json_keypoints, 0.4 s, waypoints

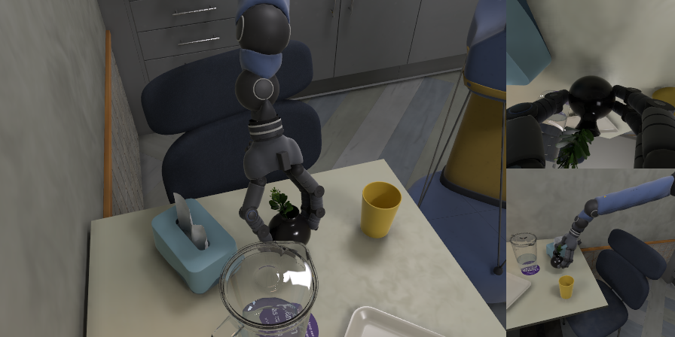R 851 -364 78, 30 39 -87, -87 48 -9, 72, tips 0 -48 177, 15 46 178, -15 48 178. Camera 1302 -130 716, -60 -40 -69, -52 86 -5
{"arm": {"points": [815.0, -409.9, 182.9, 891.4, -385.8, 82.5, 811.6, -341.3, 74.4], "thumb": [0.0, -47.5, 176.6], "index": [15.2, 45.9, 178.3], "middle": [-15.2, 47.5, 178.0]}}

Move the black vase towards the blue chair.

{"arm": {"points": [785.9, -433.7, 179.9, 855.5, -405.9, 78.6, 788.3, -368.6, 72.0], "thumb": [0.0, -32.3, 174.6], "index": [15.2, 34.9, 177.1], "middle": [-15.2, 35.6, 176.9]}}
